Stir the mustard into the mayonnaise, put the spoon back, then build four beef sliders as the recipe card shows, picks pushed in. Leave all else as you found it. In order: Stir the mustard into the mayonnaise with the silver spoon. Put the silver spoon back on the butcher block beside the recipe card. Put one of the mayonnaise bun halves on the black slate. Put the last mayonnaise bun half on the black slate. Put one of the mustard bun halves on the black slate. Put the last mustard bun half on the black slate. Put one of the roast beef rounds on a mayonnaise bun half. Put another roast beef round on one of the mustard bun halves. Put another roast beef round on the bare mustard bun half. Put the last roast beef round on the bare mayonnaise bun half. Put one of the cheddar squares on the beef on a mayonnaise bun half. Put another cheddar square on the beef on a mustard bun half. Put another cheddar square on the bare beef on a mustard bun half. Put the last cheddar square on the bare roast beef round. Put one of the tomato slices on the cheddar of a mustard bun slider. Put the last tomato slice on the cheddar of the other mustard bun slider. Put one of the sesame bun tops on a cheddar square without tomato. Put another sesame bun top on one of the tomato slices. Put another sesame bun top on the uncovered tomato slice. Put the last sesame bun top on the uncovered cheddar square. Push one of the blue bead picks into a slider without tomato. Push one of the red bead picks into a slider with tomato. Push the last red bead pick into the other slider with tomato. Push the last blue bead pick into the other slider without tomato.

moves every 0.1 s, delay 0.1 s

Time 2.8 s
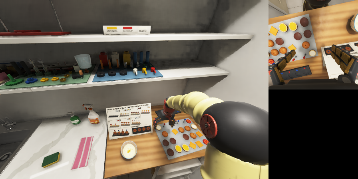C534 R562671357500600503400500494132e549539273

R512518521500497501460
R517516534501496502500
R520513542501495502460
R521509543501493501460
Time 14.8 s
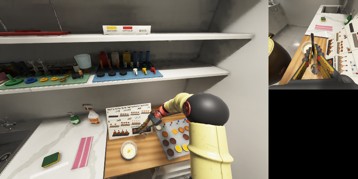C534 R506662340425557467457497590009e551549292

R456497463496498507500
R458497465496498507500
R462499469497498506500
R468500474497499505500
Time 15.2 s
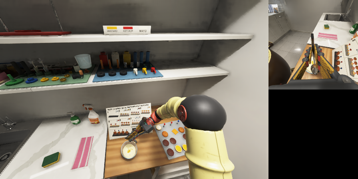C534 R488662327421549462455497589009e545548289

R477501481498499504500
R485502487498499502500
R493501493
hold
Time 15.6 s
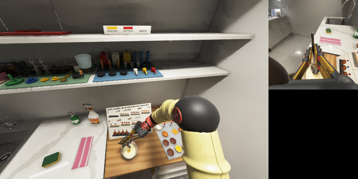C534 R480662321420545460454498589009e542549289

R501498498
hold
hold
hold
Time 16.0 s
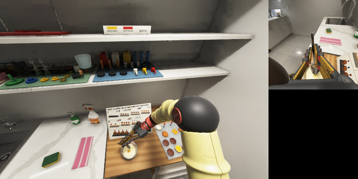C534 R480662321420545460454498589009e541548289

R499506497500500501500
R498513495
R497520497
R497524499
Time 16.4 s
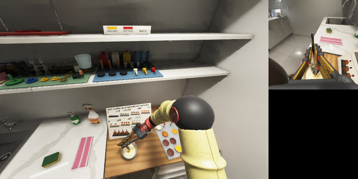C534 R479668320420544460454498589009e541551293

R496526497e494514522
R496524493e494513518
R502519487e498509510
R509512485e503506505
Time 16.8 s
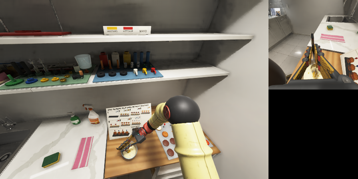C534 R478679317420544459454498589009e540557300

R517505493e508504505
R521503503e510505508
R515501515e506507511
R504499520e501507513
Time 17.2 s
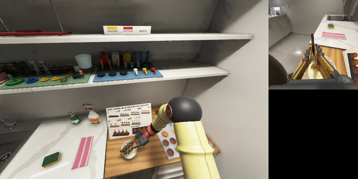C534 R484681319420544460454497589009e543558303

R492498519e494506511
R483499512e490505508
R480498500e488502502
R481497491e489499497
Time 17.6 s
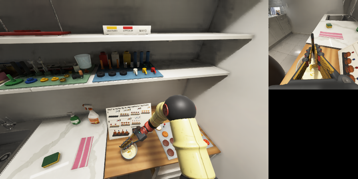C534 R478681324420545459454498589009e539560304

R489497482e493497494
R498498478e497497493
R509499480e503497495
R517499486e508499498
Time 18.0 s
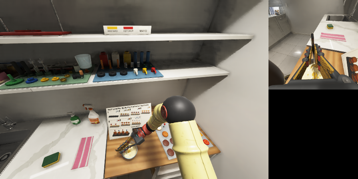C534 R476681317420545460454497589009e539558301

R522498497e511501502
R522498507e511503506
R514498516e506505510
R504499520e501506512
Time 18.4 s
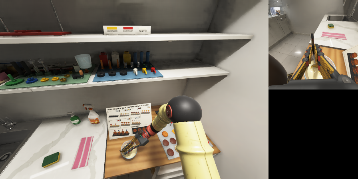C534 R484681319420544460454498589009e542558302

R493498518e495506511
R485498512e491504507
R480498501e488502502
R481498491e489500498
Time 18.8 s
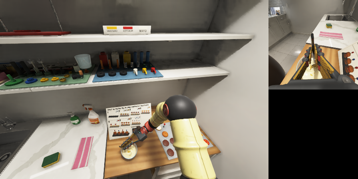C534 R478681324420545459454498589009e539560304

R489498483e493498495
R498498479e498497494
R509499480e503497495
R517499485e508499498
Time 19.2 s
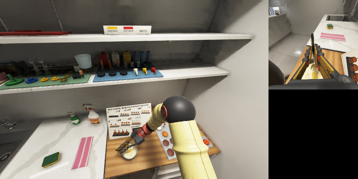C534 R476681317420545460454497589009e539558301

R521499496e510501502
R521499506e510503506
R514499516e506506511
R505499521e501507513
